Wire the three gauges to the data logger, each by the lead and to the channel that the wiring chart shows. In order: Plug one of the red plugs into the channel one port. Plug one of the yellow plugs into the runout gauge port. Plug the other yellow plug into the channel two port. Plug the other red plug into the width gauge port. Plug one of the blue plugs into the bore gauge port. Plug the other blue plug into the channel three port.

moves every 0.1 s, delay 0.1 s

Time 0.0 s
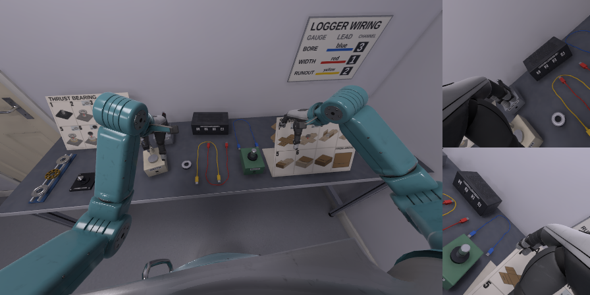C549 R563598352500600500484500599096t515488623i521606624m504606625e611580278 L452591335500600500516500401096t515512623i521394624m504394625e431597270

hold
L493499498501504499500e489501497
L482497496503511499500e472501491
L474496494505515498500e460500486
L471496493505516498500e457499482
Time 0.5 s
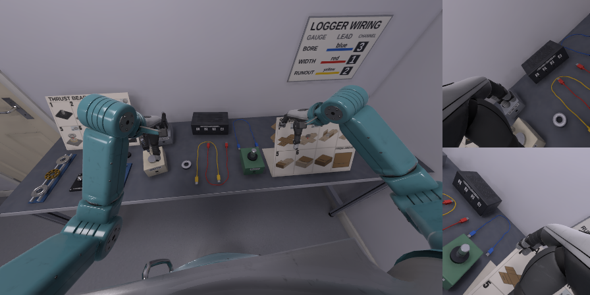C549 R563598352500600500484500599096t515488623i521606624m504606625e610580278 L447591334501600503506502400096t515512623i521394624m504394625e425597268

L472496493505516498500
L473495494505516497500
L473496495505516497500
L473496495505517498500
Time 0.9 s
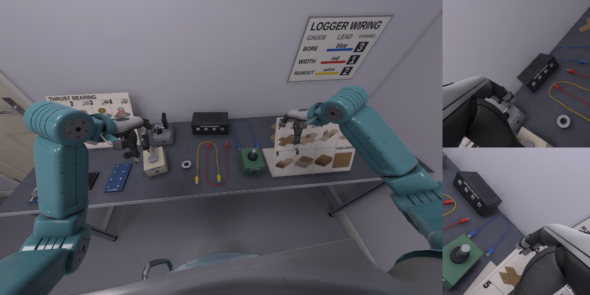C549 R563598352500600500484500599096t515488623i521606624m504606625e611580278 L436589331506599509483510402096t515512623i521394624m504394625e411597260

L472496494505517498500
L472496494505516498500
L472496494505516498500
L472495495505516498500
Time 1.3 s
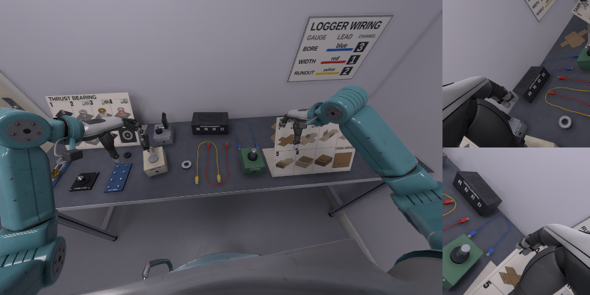C549 R563598352500600500484500599096t515488623i521606624m504606625e611580278 L423587329512598515458519411096t515512623i521394624m504394625e400596252

L472495495505516498500
L472495495505516498500
L472496494505516498500
L472496494505516498500
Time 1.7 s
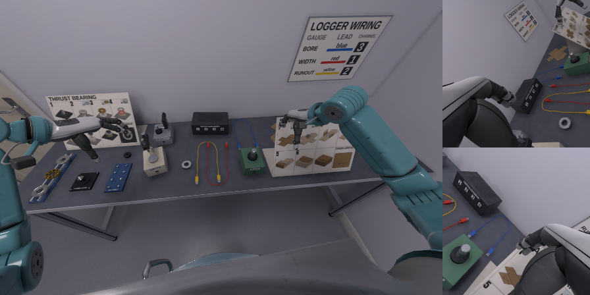C549 R563598352500600500484500599096t515488623i521606624m504606625e611580278 L412585326519596519439527425096t515512623i521394624m504394625e394592249

L472496494505516498500
L472495495505516498500
L479496497503512498500e487486501
L490498499
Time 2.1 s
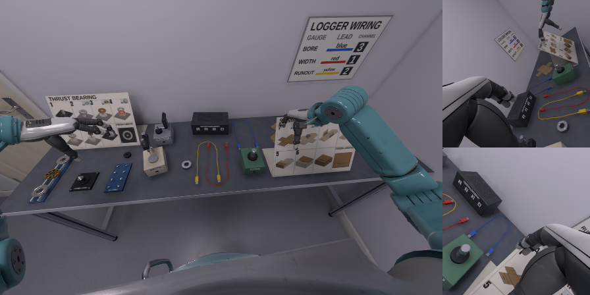C549 R563598352500600500484500599096t515488623i521606624m504606625e611580278 L402583324526594521427534441096t515512623i521394624m504394625e390588250

L498500500500501500500
hold
hold
L500500500
B503505500
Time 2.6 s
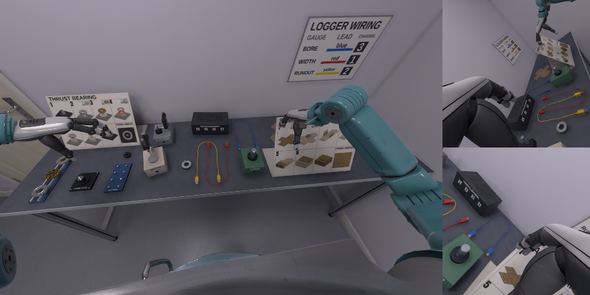C549 R563598352500600500484500599096t515488623i521606624m504606625e611580278 L401583324527594521425534443096t515512623i521394624m504394625e388586250

B507513500
B511521500
B515529500
B519537501
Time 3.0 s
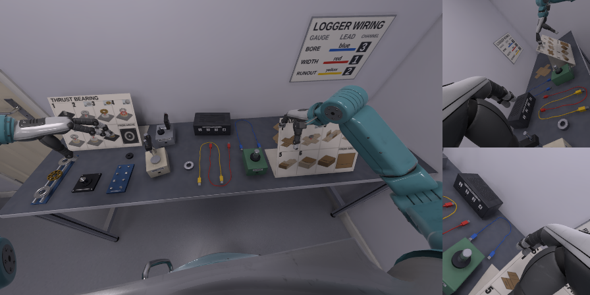C549 R563598352500600500484500599096t515488623i521606624m504606625e608580279 L401582324527594521425534443096t515512623i521394624m504394625e386586250

B523543501
B526548500
B528553500
B530556501
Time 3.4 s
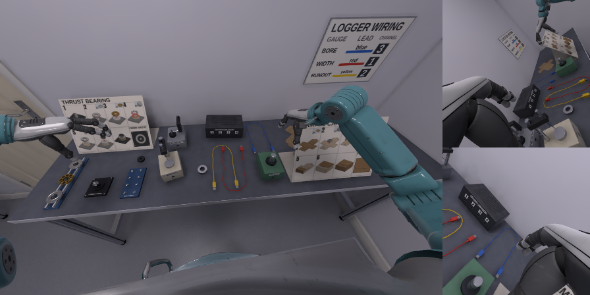C549 R563598352500600500484500599096t515488623i521606624m504606625e610580278 L401582324527594521425534443096t515512623i521394624m504394625e388586250

B531558501
B532560501
B532560501
B531559500
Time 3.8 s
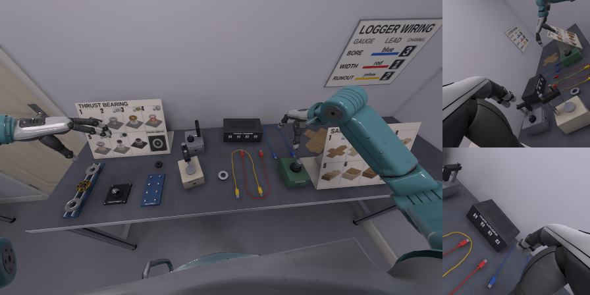C549 R563598352500600500484500599096t515488623i521606624m504606625e607580280 L401583324527594520425534443096t515512623i521394624m504394625e384586251

B530556500
B528552501
B525548501
B522543500
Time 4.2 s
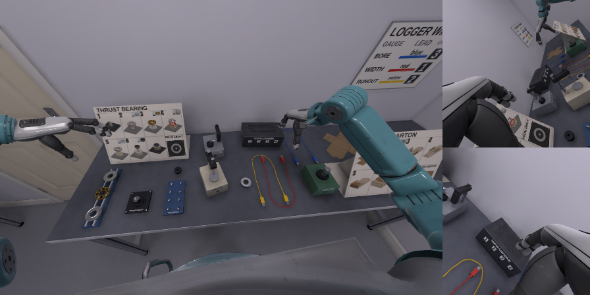C549 R563598352500600500484500599096t515488623i521606624m504606625e611580278 L401583324527594520425534443096t515512623i521394624m504394625e388586250

B519536500
B516529500
B512521500
B507513500
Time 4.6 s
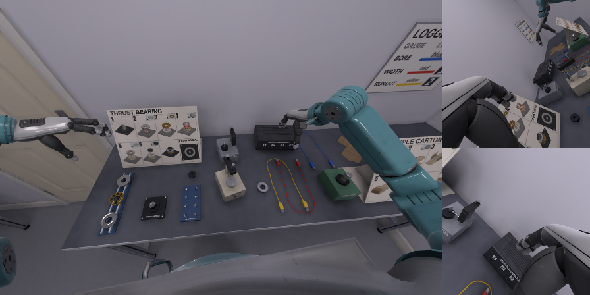C549 R563597352500600500484500599096t515488623i521606624m504606625e611580278 L401583324527594520425534443096t515512623i521394624m504394625e388586250

L502499499
hold
hold
hold
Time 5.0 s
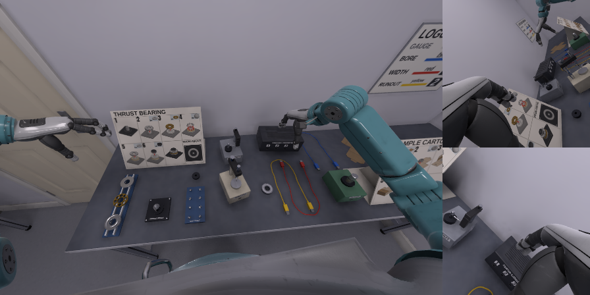C549 R563598352500600500484500599096t515488623i521606624m504606625e611580279 L401583324527594520425534443096t515512623i521394624m504394625e388586250

hold
hold
hold
hold
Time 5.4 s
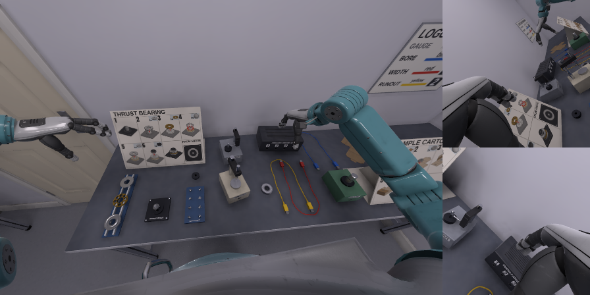C549 R563598352500600500484500599096t515488623i521606624m504606625e611580278 L401583324527594520425534443096t515512623i521394624m504394625e388586250

hold
hold
R500502500 L500502500
R500509500e501508500 L500509500e494505495
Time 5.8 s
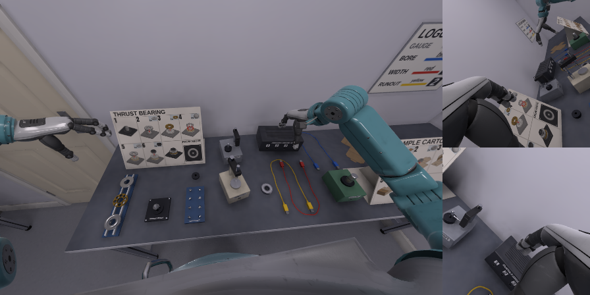C549 R563598352500600500484500599096t515488623i521606624m504606625e611580278 L401583324527594520425534443096t515512623i521394624m504394625e388586250

R500518500e501517501 L500518500e490512492
R500525500e502523500 L500525500e490518492
R500528501e502523499 L500528501e492520493
R500526500e502522500 L500526500e493519494
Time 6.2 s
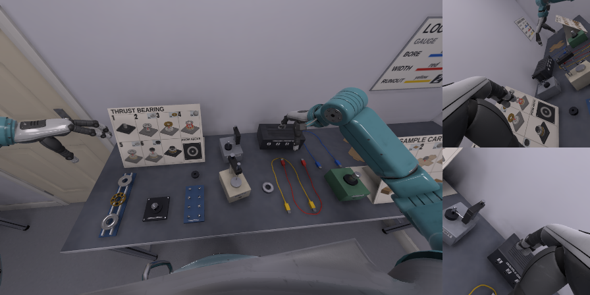C549 R563599351500600500484500599096t515488623i521606624m504606625e611580277 L401584323527594520425534443096t515512623i521394624m504394625e385585246

R500522500e502521501 L500522500e493518495
R500517500e502519503 L500518500e493517497
R500511500e502515504 L500511500e493513498
hold
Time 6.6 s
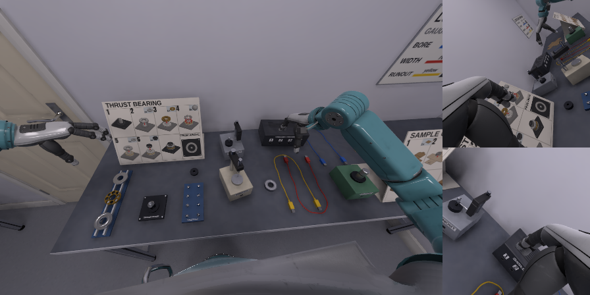C549 R563599349500600500484500599096t515488623i521606624m504606625e612580276 L401584321527594520425534443096t515512623i521394624m504394625e383583242

hold
L500500499
hold
R500501500
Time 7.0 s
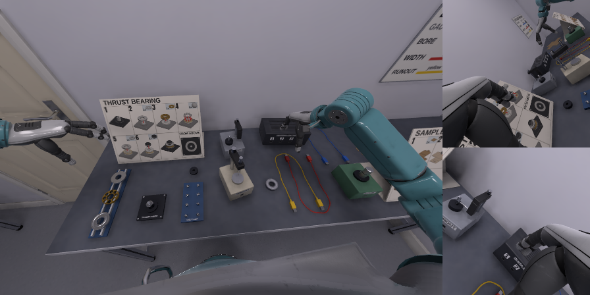C549 R563597348500600500484500599096t515488623i521606624m504606625e613579276 L401582321527594521425534443096t515512623i521394624m504394625e382582241

hold
Ri499500500m500495500 L500500500
Ri497500500m500471496
Ri495500500m501446477
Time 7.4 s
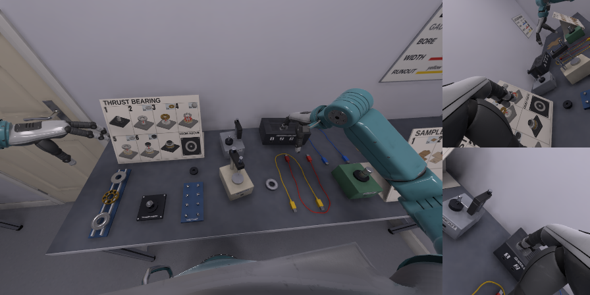C549 R563598348500600500484500599096t515488623i520606624m504597625e613579276 L401583321527594521425534443096t515512623i521394624m504394625e382582241

Ri495500500m502447460
Rm502467455
hold
hold
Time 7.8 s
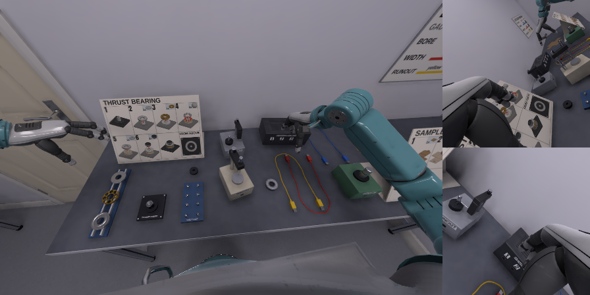C549 R563598348500600500484500599072t515488623i515605624m506544579e613579276 L401583321527594521425534443096t515512623i521394624m504394625e382582241

Rm500500496
Rm500500498
hold
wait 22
R503504502502493499500t500503501i500492502
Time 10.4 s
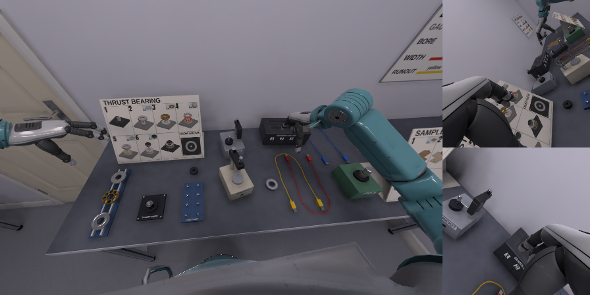C549 R563598348500600500484500599072t515488623i515605624m506544574e613579276 L401583321527594521425534443096t515512623i521394624m504394625e382582241

R506509504503486498500t500508502i500486502
R508512506504483497500t500511501i500484501
R508512506504482497500t500511501i500488500
R508511505504482497500t500510500i500490500
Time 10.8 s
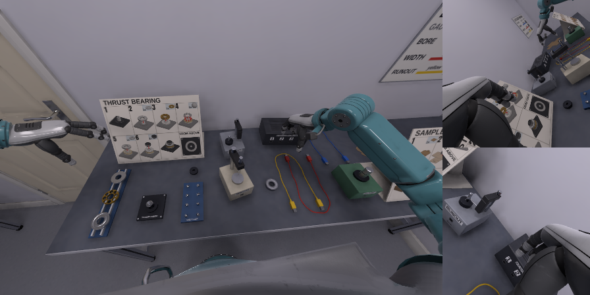C549 R566602350503600505462496592053t515499625i515588625m506544574e616577272 L401583321527594521425534443096t515512623i521394624m504394625e382582241

R508511505504482497500t500510500i500488500
R508511505503483497500t500510500i500488500
R507511505503483497500t500510500i500496500
R508512504504482497500t500509500i500496500
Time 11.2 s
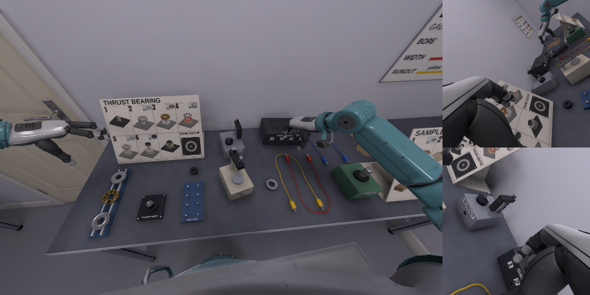C549 R570606353505599511440494580035t515510625i515576626m506544574e619575269 L401583321527594521425534443096t515512623i521394624m504394625e382582241

R508512504504482497500t500509500
R508512504504482497500t500500499i500495499
R507511504504482497500t500510498i501486497m500500498
R507512504504482497500t500503500i499500500m499500500
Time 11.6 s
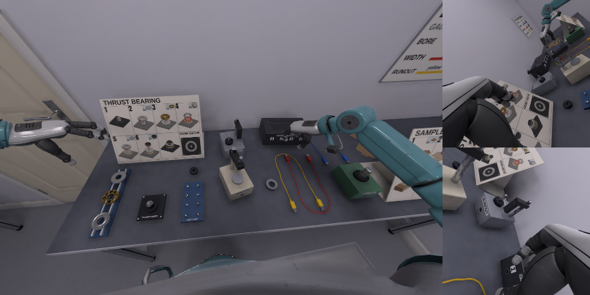C549 R573611354506598518423493563027t515516624i515573625m506544574e620574269 L401583321527594521425534443096t515512623i521394624m504394625e382582241

R508512505504483497500t500507500i500496500m500500499
R508512505503483497500t500499501i499507502m500500501
R508512504503482496500i500504500
R508512505504482496500m500500501
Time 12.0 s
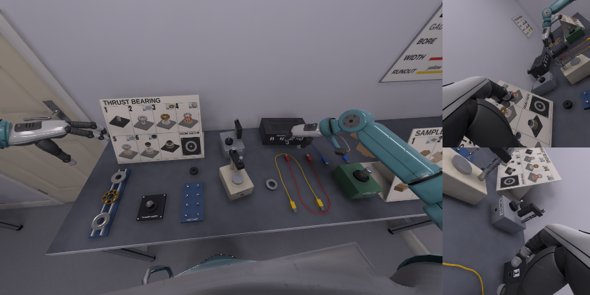C549 R576616357504597525408494538022t515521625i515572626m506544574e618575271 L401583321527594521425534443096t515512623i521394624m504394625e382582241

R509512505504482497500i500502500
R509512505504482497500
R508512505504482496500
R508512504503483496500
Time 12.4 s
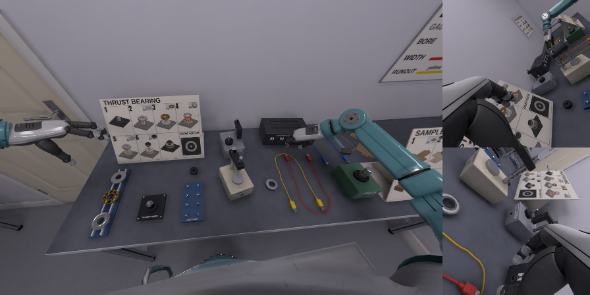C549 R580621359502595531401497513024t515520625i515574626m506544574e615577275 L401583321527594521425534443096t515512623i521394624m504394625e382582241

R508511504503484497500
R505507503502489498500
hold
hold
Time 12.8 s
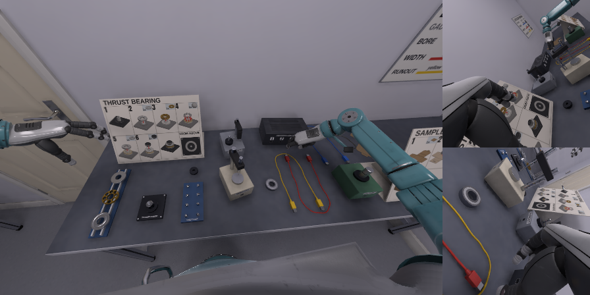C549 R581624361499594534400500497024t515520625i515574626m506544574e612578278 L401583321527594520425534443096t515512623i521394624m504394625e382582241

hold
R501515499500501501500
R501530498500502502500
R501538498500502503500
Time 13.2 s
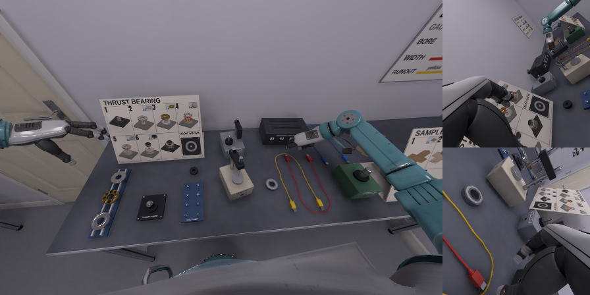C549 R582628360499594534400499498024t515520625i515574626m506544574e612578278 L401583321527594521425534443096t515512623i521394624m504394625e382582241

R502537498
R501532497500501502500
R500524498
R500516499
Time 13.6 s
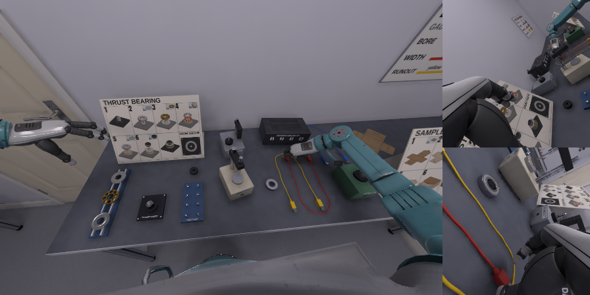C549 R582644359496594534400495500024t515520625i515574626m506544574e607585278 L401583321527594520425534443096t515512623i521394624m504394625e382582241

R499512500
R500507500
hold
hold
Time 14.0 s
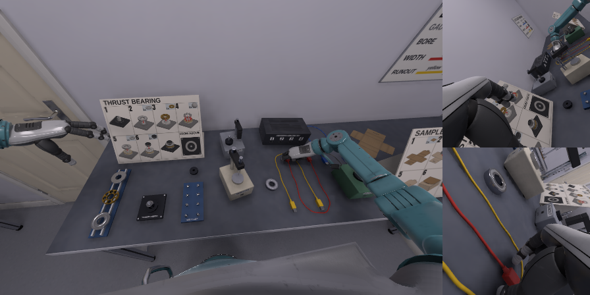C549 R582646359496594534400496500024t515520625i515574626m506544574e606586278 L401583321527594521425534443096t515512623i521394624m504394625e382582241

R499503502
R498504504
R498504504t500499500
hold
hold
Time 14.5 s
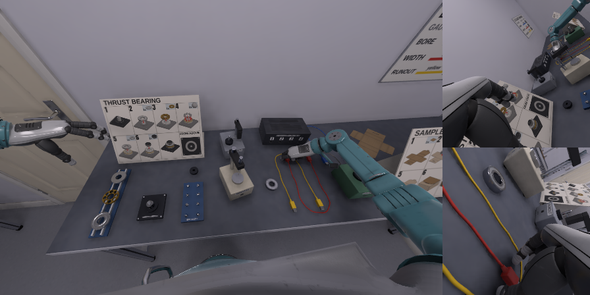C549 R582646361497594534400496500025t515519625i515574626m506544574e605586279 L401583321527594521425534443096t515512623i521394624m504394625e382582241

hold
R500502500
R500500500
R500499500
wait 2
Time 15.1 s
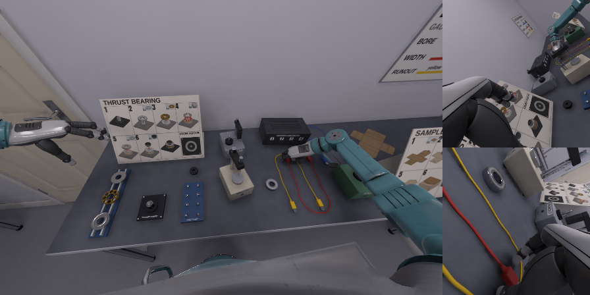C549 R581646360496594534400496500025t515519625i515574626m506544574e605585279 L401583321527594520425534443096t515512623i521394624m504394625e382582241

hold
Rt500506500i500494500
hold
Ri500494500
Rt500505500i500494500
